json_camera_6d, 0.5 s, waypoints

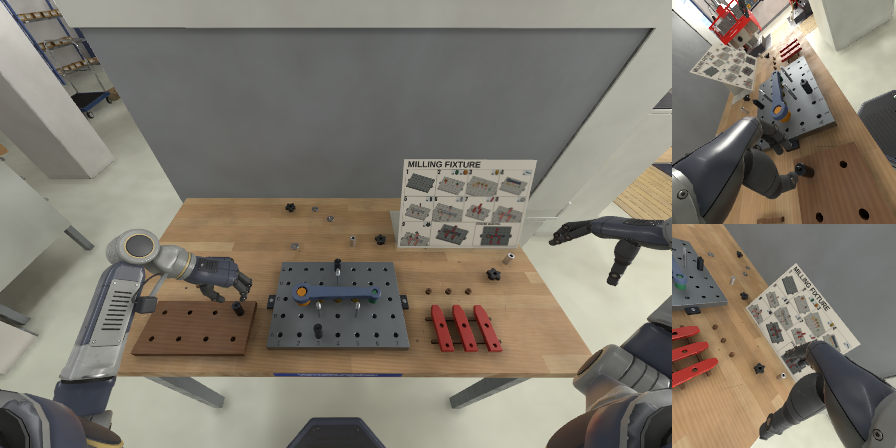R 539 76 535, 0 70 72, -43 -65 63, 96, tips 15 -12 123, 21 106 124, 4 106 125, -13 107 122, -28 104 102. L -260 181 610, 1 70 72, -97 18 -17, 34, tips 15 -22 124, 24 -72 126, 6 -71 125, -10 -40 66, -21 -39 59. Base. Head 0 46. Camera 1531, 0 -70 -72
{"right": {"position": [0.539, 0.076, 0.535], "rotation": [-0.901, 0.310, -0.303, -0.434, -0.646, 0.628], "gripper": 0.096, "thumb": [0.015, -0.012, 0.123], "index": [0.021, 0.106, 0.124], "middle": [0.004, 0.106, 0.125], "ring": [-0.013, 0.107, 0.122], "little": [-0.028, 0.104, 0.102]}, "left": {"position": [-0.260, 0.181, 0.610], "rotation": [0.243, 0.694, -0.678, -0.970, 0.178, -0.166], "gripper": 0.034, "thumb": [0.015, -0.022, 0.124], "index": [0.024, -0.072, 0.126], "middle": [0.006, -0.071, 0.125], "ring": [-0.010, -0.040, 0.066], "little": [-0.021, -0.039, 0.059]}, "base": [0.000, 0.000, 0.000], "head": [-0.003, 0.798]}

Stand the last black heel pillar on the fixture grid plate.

{"right": {"position": [0.539, 0.076, 0.536], "rotation": [-0.901, 0.309, -0.304, -0.434, -0.646, 0.628], "gripper": 0.096, "thumb": [0.015, -0.012, 0.123], "index": [0.021, 0.106, 0.124], "middle": [0.004, 0.106, 0.125], "ring": [-0.013, 0.107, 0.122], "little": [-0.028, 0.104, 0.102]}, "left": {"position": [-0.264, 0.185, 0.617], "rotation": [0.256, 0.691, -0.676, -0.967, 0.183, -0.178], "gripper": 0.034, "thumb": [0.015, -0.022, 0.124], "index": [0.024, -0.072, 0.126], "middle": [0.006, -0.071, 0.125], "ring": [-0.010, -0.040, 0.066], "little": [-0.022, -0.039, 0.059]}, "base": [0.000, 0.000, 0.000], "head": [-0.003, 0.798]}
